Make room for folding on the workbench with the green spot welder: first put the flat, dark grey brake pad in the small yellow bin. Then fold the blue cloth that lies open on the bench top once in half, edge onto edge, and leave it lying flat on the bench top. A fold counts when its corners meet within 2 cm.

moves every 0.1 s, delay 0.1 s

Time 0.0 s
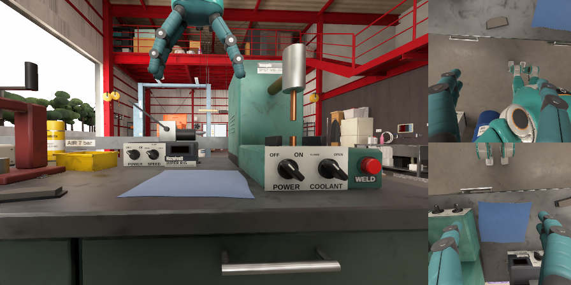C501 R494470314500600499400500496126t500425646i512574647m488574647e565424297 L420454280500600500600500505126t500575645i512426647m488426647e384420219

hold
L499500500500499500500
L497501501500497499500
L492503502501493498500
L487506503501488498500e488512500
L483509504501484497500e484517502
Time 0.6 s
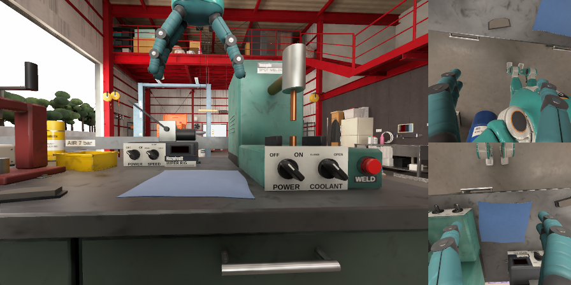C501 R494470314500600499400500496126t500425646i512574647m488574647e565424297 L417455280502600502599498516126t500575645i512426647m488426647e381423219

L481512506501480496500e482521503
L480516509500477496500e481524506
L481519512499475496500e481527510
L485522514498475496500e482528515
L489524516497475496500e484528519
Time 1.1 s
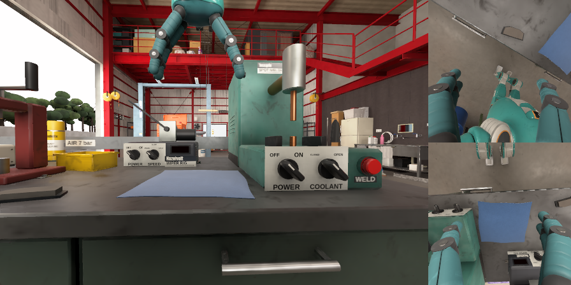C501 R494470314500600499400500496126t500425646i512574647m488574647e565425297 L407465286509599503582490556126t500575645i512426647m488426647e371437223

L494525518496475498500e486527524
L500525520496476500500e490525529
L506524521496478501500
L509521521496480502500e498519533
L511518520497482503500e501513532
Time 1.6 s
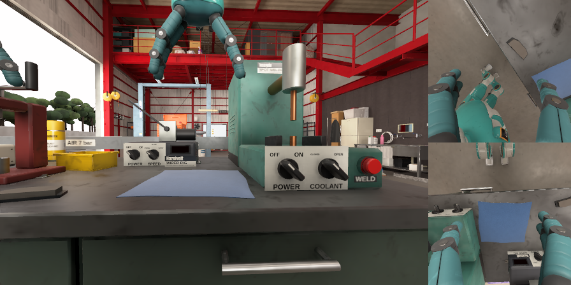C501 R494470314500600499400500496126t500425646i512574647m488574647e565424297 L408478297510600500550495586126t500575645i512426647m488426647e366450239

L514514518498485505500e503508529
L513511515499487505500e505505526
L512508513500489505500e505503521
L509506510501491504500e505501516
L507503507501494503500e504500511
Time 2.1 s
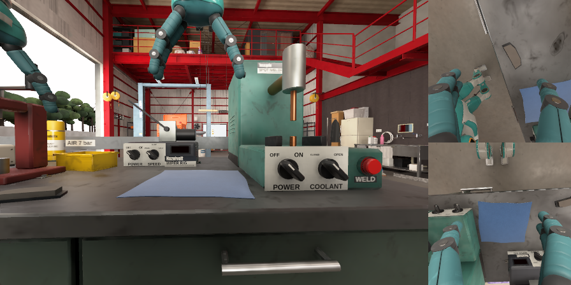C501 R494470314500600499400500496126t500425646i512574647m488574647e565425297 L414484305501600500528500596126t500575645i512426647m488426647e368453252

L504502503
hold
hold
L499501502500497500500t500498500i500502500m500502500
L499504505500493500500t500490500i500510500m500510500
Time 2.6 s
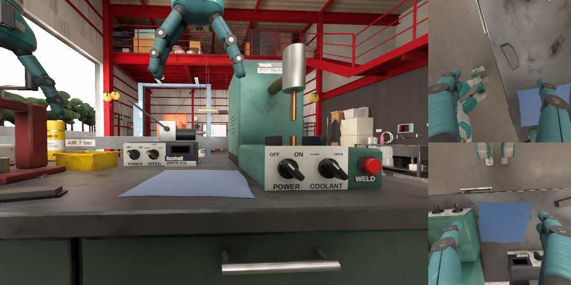C501 R494470314500600499400500496126t500425646i512574647m488574647e565424297 L415484306500600500524500597126t500575646i512426647m488426647e369453254

L499506507500490500500t500488500i500512500m500512500
L498508508500487499500t500489500i500511500m500511500
L498510508500484499500t500492500i500511500m500511500
L498511508500482500500t500494500i500511500m500511500
L498511509500482500500t500495500i500511500m500511500
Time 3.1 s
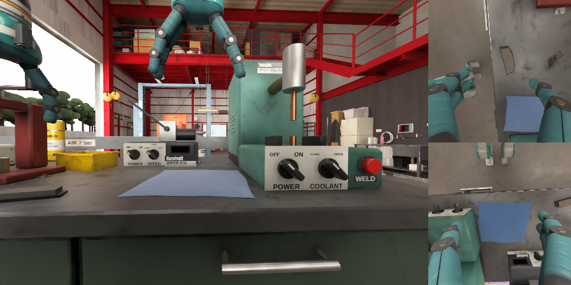C501 R494470314500600499400500496126t500425646i512574647m488574647e565424297 L414489311500600500497500600098t500559646i512444647m488444647e369454256

L499512509500483500500t500494500i500511500m500511500
L499516508500485500500t500493500i500511500m500511500
L498522508500488500500t500492500i500511500m500511500
L498530509500493500500t500492500i500504500m500504500
L498538509t500491500i500505500m500505500
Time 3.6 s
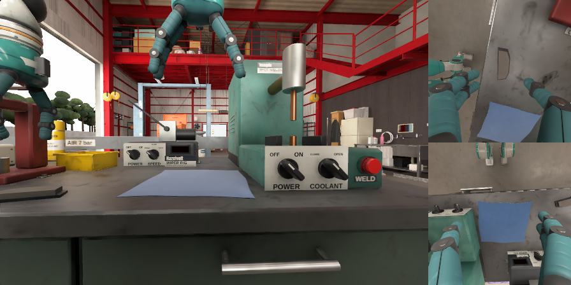C501 R494470314500600499400500496126t500425646i512574647m488574647e565424297 L413500315500600500473500596073t500549646i512459647m488459647e369457257

L499541506t500491500i500504500m500504500
L499539503t500491500
L500530501t500495499i500507499m500507499
L500520500i500501500m500501500e500501500
L500510500t500499500
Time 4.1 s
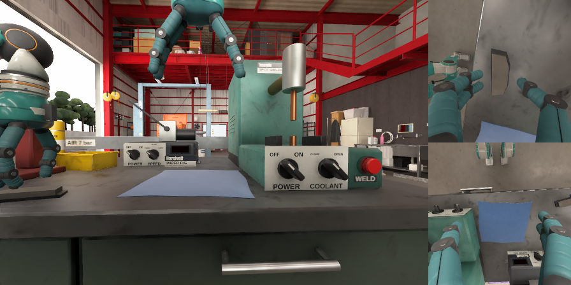C501 R494470314500600499400500496126t500425646i512574647m488574647e565424297 L413519317500600500473500596056t500539645i512465646m488465646e368461257

hold
hold
hold
L500501500500499500500t500499500i500501500m500501500
L499503500
L498504500
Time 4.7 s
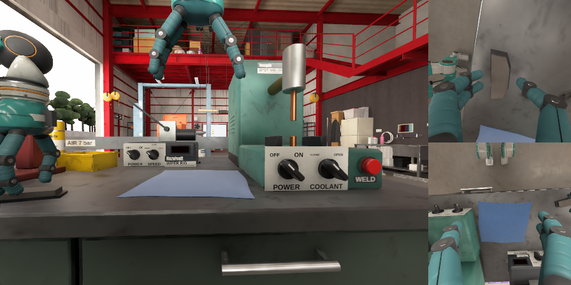C501 R494470314500600499400500496126t500425646i512574647m488574647e565425297 L413520317500600500472500596057t500538646i512464647m488464647e368461257

L497504500
L497504500500499500500
L498505500
L499505500
L499505500
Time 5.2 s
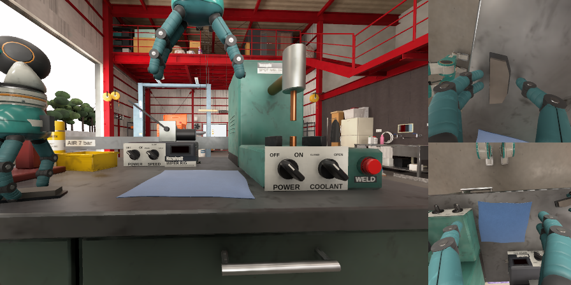C501 R494470314500600499400500496126t500425646i512574647m488574647e565425297 L411523317500600500471500596056t500538646i512464647m488464647e368462256

L500505500
L500506500
L500500500
Li500499500m500499500
hold
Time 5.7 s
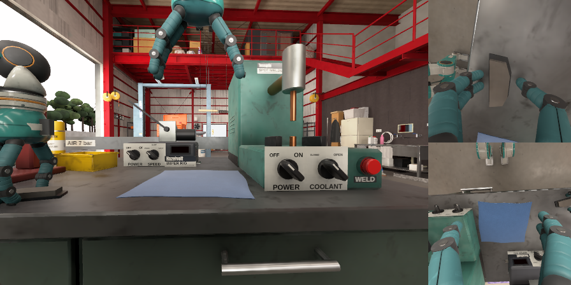C501 R493470315500600499400500496126t500425646i512574647m488574647e565425297 L411524317500600500471500596056t500538646i512464647m488465647e368462257

hold
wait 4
L500499500t500496500i500504500m500504500
Lt500495500i500505500m500505500
Lt500495500i500505500m500505500
Lt500495500i500505500m500505500
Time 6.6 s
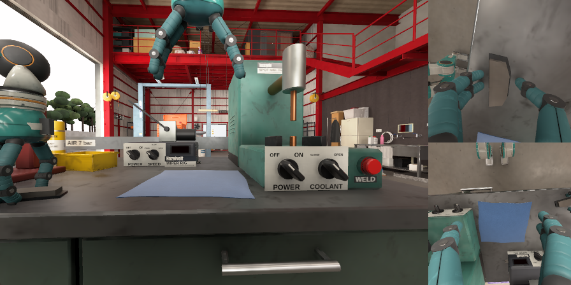C501 R494470314500600499400500496126t500425646i512574647m488574647e565425297 L411523317500600500471500596050t500534646i512467647m488467647e368462256

Lt500494500i500505500m500505500
Lt500494500i500505500m500505500
Lt500494500i500505500m500505500
Lt500494500i500505500m500505500
Lt500494500i500505500m500505500
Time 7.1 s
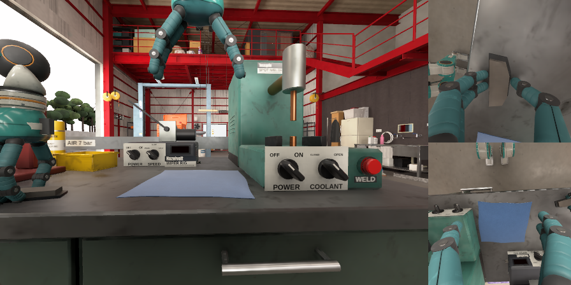C501 R494470314500600499400500496126t500425646i512574647m488574647e565425297 L411523317500600500471500596035t500526646i512474647m488474647e368462256

Lt500497500i500505500m500505500
Lt500496498i500503499m500503499
Lt500494497i500504498m500505498
Lt500492497i500505498m500506498
Li500506499
Lm500507499
Lt500492498i500507498m500507498
Lt500491498m500508498
Lt500490497i500508498
Lt500489497m500509498
Lt500488496i500509497m500510497
hold
Lt500487496i500511497m500511497
Lt500486495m500512496
hold
L500499501t500485495i500512497m500513497
L500494503
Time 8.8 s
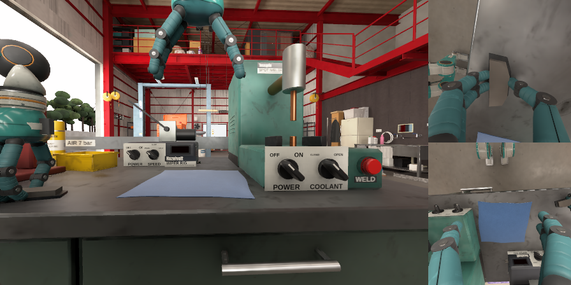C501 R494470314500600499400500496126t500425646i512574647m488574647e565425297 L411523317500600500471500596028t500522645i512477646m488477646e368462257

L500488506
L500484512500502502500
L500483519500505504500
L500483528501509507500
L500482536501511509500
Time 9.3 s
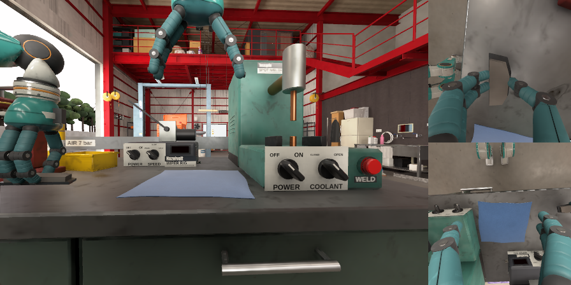C501 R494470314500600499400500496126t500425646i512574647m488574647e565424297 L411515326494600501479498598028t500522645i512477647m488477647e372463265

L499481541501513510500
L497481542501513511500
L494481541501513511500
L491481541502514511500
L486482541502514512500
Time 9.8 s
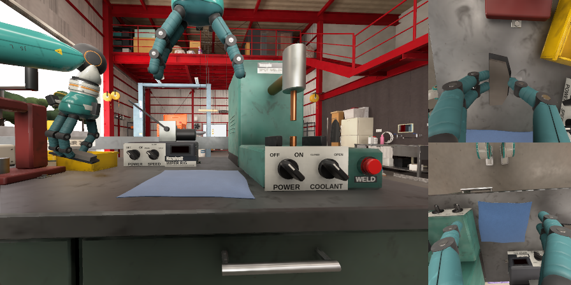C501 R494470314500600499400500496126t500425646i512574647m488574647e565424297 L408505349476597505504496600028t500522645i512477647m488477647e385463283

L482483540502513512500e523490518
L479483540502513511500
L476483540502514511500
L475486538502514511500
L476488535502513511500
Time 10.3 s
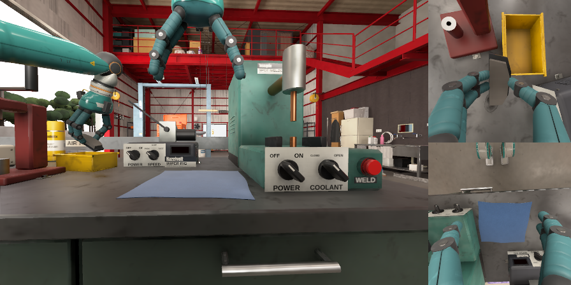C501 R494470314500600499400500496126t500425646i512574647m488574647e565425297 L396497371459590515530498595028t500522645i512477647m488477647e397460292

L478495531502510509500
L479503527501507506500
L481510523
L483514520
L486514516m500513495
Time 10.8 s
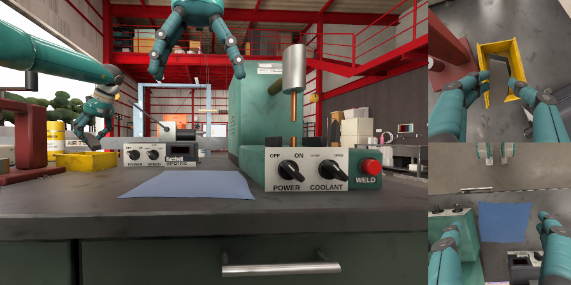C501 R494470314500600499400500496126t500425646i512574647m488574647e565425297 L385499385453586520540501592028t500522645i512477647m488477647e409461299

L489511511
L494506506
hold
L499499500501500501500
L499499500
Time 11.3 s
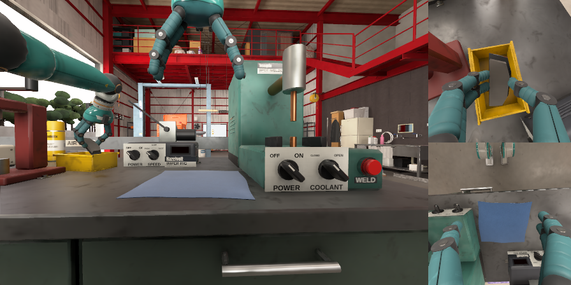C501 R494470314500600499400500496126t500425646i512574647m488574647e565425297 L382502388452585521540500592028t500522645i512477647m488477647e414463302

hold
hold
L501501500502498500500
L501504501503496500500
L501508501504493501500
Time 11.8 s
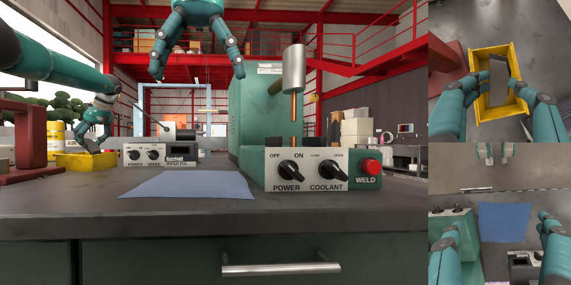C501 R493470314500600499400500496126t500425646i512574647m488574647e565425297 L382503388451585521537498593028t500522645i512477647m488477647e413463301

L502511501505491501500
L501513501504493501500
L500514501502496500500
L501513500
L501511500
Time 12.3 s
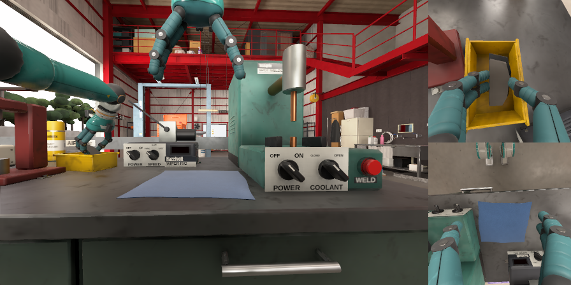C501 R494470314500600499400500496126t500425646i512574647m488574647e565425297 L382511389448583521528493596028t500522645i512477647m488477647e413467302

L500509500
L500509500t500489496i500509497m500510497
Lt500496499i500503499m500503499
L500501499t500501500i500499500m500499500
Lt500502500i500498500m500498500
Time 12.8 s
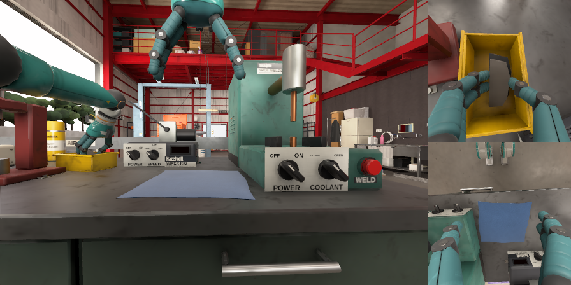C501 R494470314500600499400500496126t500425646i512574647m488574647e565425297 L382514389448583521528493596030t500523646i512476647m488476647e413469302

Lt500503500i500497500m500497500
L500500500i500497500m500496500
Li500498500
Lt500503500m500495500
hold
Lt500504500m500494500
hold
Lt500505501m500493501
Lm500492501
Lt500506501
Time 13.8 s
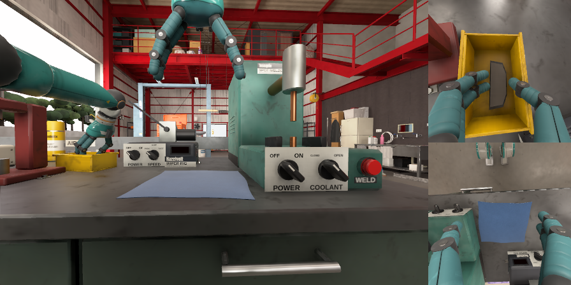C501 R494470314500600499400500496126t500425646i512574647m488574647e565425297 L382514389448583521528493596033t500525645i512473647m488475646e413469302

Lm500491501
Rt500504500i500496500m500496500 L500500500t500507501
R501502502500503500500t500512500i500488500m500488500 L501494500m500491501
R502504505500507500500 L502488499t500507501m500490501
R504507508500511500500t500510499i500490499m500490499 L503480498
R505510510500514500500t500507499i500490499m500490499 L503475495t500509500i500495500m500490500
R506512511500516500500t500506500i500489500m500489500 L504471490500499497500t500512500i500487500m500490499
